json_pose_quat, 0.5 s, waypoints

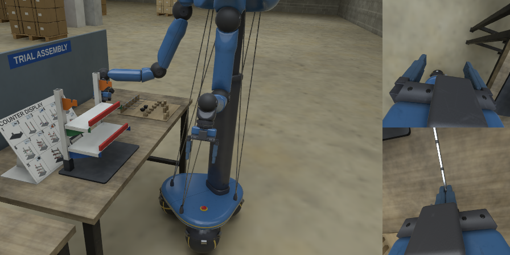R 553 -326 823, 23 24 -94, 73 -69 0, 6. L 379 513 912, 24 25 -94, 77 -64 3, 94. Base. Camera 963 1387 1537, -47 -77 -42, -86 50 4
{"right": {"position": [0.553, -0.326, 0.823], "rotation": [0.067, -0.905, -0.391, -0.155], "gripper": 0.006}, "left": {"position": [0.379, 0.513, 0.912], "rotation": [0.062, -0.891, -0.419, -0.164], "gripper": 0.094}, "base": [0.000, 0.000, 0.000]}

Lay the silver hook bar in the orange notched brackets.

{"right": {"position": [0.556, -0.313, 0.930], "rotation": [0.067, -0.905, -0.391, -0.156], "gripper": 0.000}, "left": {"position": [0.378, 0.513, 1.008]}}
